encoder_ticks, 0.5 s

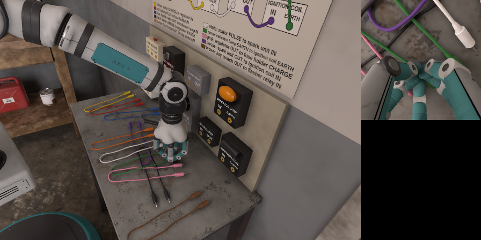R joints 35 26 96 0 58 -8, 514 -317 19, 0 0 -100, 89 -46 0, 9, tips 0 -11 144, 7 -2 142, 10 8 145, -9 9 145, -8 -2 143. Torso joints 482. Base. Camera 145 -693 553, 59 55 -59, 71 -70 5
2446,2339,3141,2048,2712,1960,9,0,-11,144,7,-2,142,10,8,145,-9,9,145,-8,-2,143,482,0,0,2048

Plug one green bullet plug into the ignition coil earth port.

2464,2287,3183,2066,2654,1906,0,0,-9,144,6,-1,142,4,5,142,-4,5,143,-7,-2,142,482,0,0,2048
